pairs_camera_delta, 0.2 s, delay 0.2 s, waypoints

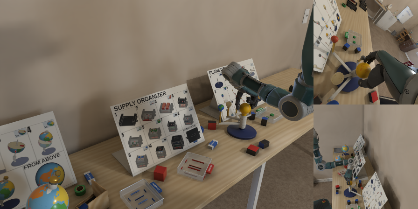R 442 10 1235, 1 90 44, 98 -11 19, 60, tips 14 9 124, 24 84 125, 6 85 125, -10 40 62, -22 39 56. Base. Camera 709, -2 -90 -44

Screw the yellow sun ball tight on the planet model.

position x=+1 y=-24 z=-15 rotation rx=+0.1 ry=-6.5 rz=-3.3 grip=+1 thumb thumb_x=+1 thumb_y=+0 thumb_z=+0 index index_x=+0 index_y=+1 index_z=+0 middle middle_x=+0 middle_y=+0 middle_z=+0 ring ring_x=+0 ring_y=+0 ring_z=+4 little little_x=+0 little_y=+0 little_z=+3 | base forward=-1 left=+0 turn_left=+0.0
